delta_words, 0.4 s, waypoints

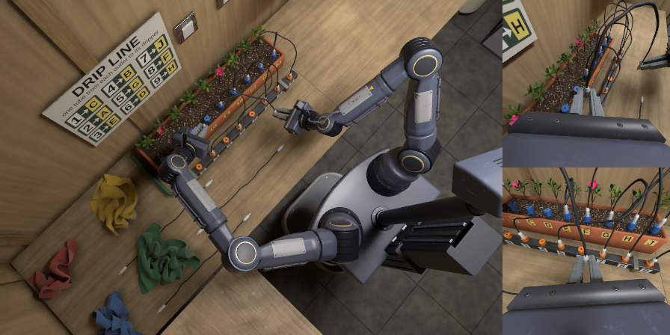R 98 1163 452, -70 58 41, 46 -7 88, 11. L -162 1082 365, 28 60 75, 93 2 -36, 11. Base. Camera 1307, 0 98 21, 100 0 0

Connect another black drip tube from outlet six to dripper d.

R left 59 down 37 away 18 tipnear 1 cw 4 tipleft 7 close 11 L left 14 down 52 away 49 tipaway 5 ccw 1 tipright 3 close 11 B500500500
